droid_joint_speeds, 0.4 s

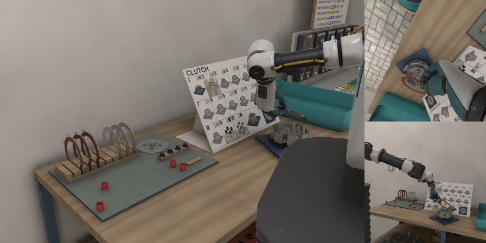R joints -15 71 94 50 -88 -58, 251 -666 151, -37 -79 -49, 22 45 -87, 0, tips 15 40 124, 24 53 125, 9 52 125, -10 43 56, -22 42 51. Torso joints 439. Base. Camera 84 389 512, 42 -83 -37, -89 -45 -1

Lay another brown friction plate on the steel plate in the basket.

[0.09, -0.14, -0.08, -0.14, -0.04, -0.10, 1.00, 0.000, 0.000, 0.000, 0.002, 0.003, 0.003, 0.000, -0.003, -0.001, 0.000, 0.000, 0.000, 0.000, 0.000, 0.000, 0.000, 0.000, 0.000, 0.000]
